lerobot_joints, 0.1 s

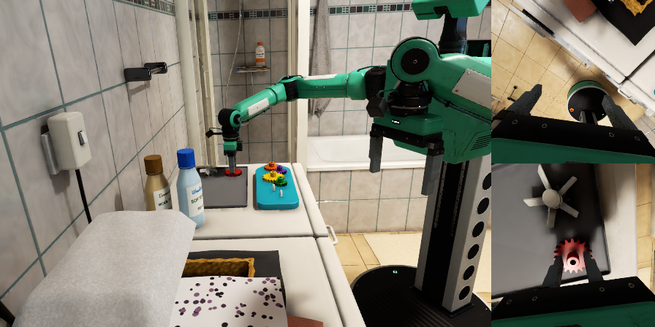R joints 78 66 -88 88 -94 80 -126, 596 -487 29, 0 0 -100, -52 -85 0, 37. L joints 87 50 -63 97 -89 114 -133, 592 312 276, 0 0 -100, 0 -100 0, 110. Torso joints 600. Camera 1095 729 533, -39 -85 -35, -90 43 -4
{"right_j1.pos": 78.1, "right_j2.pos": 66.0, "right_j3.pos": -88.5, "right_j4.pos": 87.9, "right_j5.pos": -94.5, "right_j6.pos": 80.2, "right_j7.pos": -126.3, "right_grip.pos": 33, "left_j1.pos": 86.8, "left_j2.pos": 49.9, "left_j3.pos": -63.2, "left_j4.pos": 96.8, "left_j5.pos": -89.2, "left_j6.pos": 114.3, "left_j7.pos": -133.4, "left_grip.pos": 100, "t1.pos": 600.0}

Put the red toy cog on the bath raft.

{"right_j1.pos": 78.1, "right_j2.pos": 65.9, "right_j3.pos": -88.5, "right_j4.pos": 87.8, "right_j5.pos": -94.4, "right_j6.pos": 80.3, "right_j7.pos": -126.4, "right_grip.pos": 0, "left_j1.pos": 86.8, "left_j2.pos": 49.9, "left_j3.pos": -63.2, "left_j4.pos": 96.8, "left_j5.pos": -89.3, "left_j6.pos": 114.3, "left_j7.pos": -133.4, "left_grip.pos": 100, "t1.pos": 600.0}
